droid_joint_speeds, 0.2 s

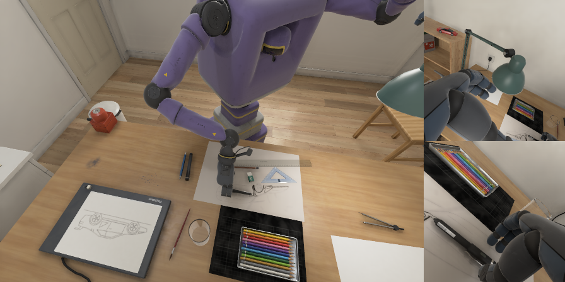R joints 25 60 -52 104 14 -71 95, 443 -424 33, 1 -1 -100, 72 -69 1, 30, tips 17 17 105, 26 63 106, 7 63 106. L joints 85 33 -35 110 81 -87 88, 469 80 555, -15 -78 -61, -98 6 17, 83, tips 17 11 104, 26 -92 107, 7 -92 107. Torso joints 360. Camera 679 -643 737, -52 33 -79, 55 84 -1

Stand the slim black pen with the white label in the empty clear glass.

[-0.05, -0.08, -0.02, -0.16, -0.09, 0.12, 0.01, 0.63, 0.000, 0.000, 0.000, 0.000, 0.000, 0.000, 0.000, 0.000, 0.000, 0.00, 0.00, 0.00, 0.00, 0.00, 0.00, 0.00, 0.00, 0.000, 0.000, 0.000, 0.000, 0.000, 0.000, 0.000, 0.000, 0.000, 0.000]
